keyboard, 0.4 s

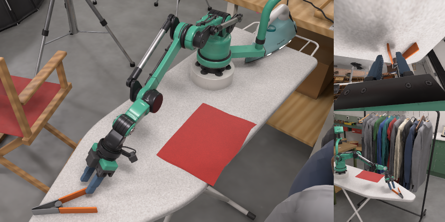R -186 707 501, -52 81 -28, 47 0 -88, 28. Camera 1622, 0 68 73, 100 0 0

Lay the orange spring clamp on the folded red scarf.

> a4 f16 s3 x6
